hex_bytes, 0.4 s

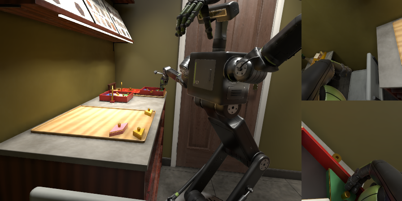R 123 280 1853, -2 99 11, -8 -11 99, 19, tips 15 30 124, 24 63 125, 7 65 126, -10 40 66, -21 40 59. L 136 -80 634, 0 100 0, 93 0 38, 96, tips 15 12 123, 21 -106 124, 4 -106 125, -13 -107 122, -28 -104 102. Base. Camera 1196, 1 22 98, 100 -4 0

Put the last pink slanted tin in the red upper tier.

8FF75361D8117E3742D0B8008008008008008007F77DA7F08008008008008008008038027FF800800800000800800800800800800800800800800800800800800800800800800
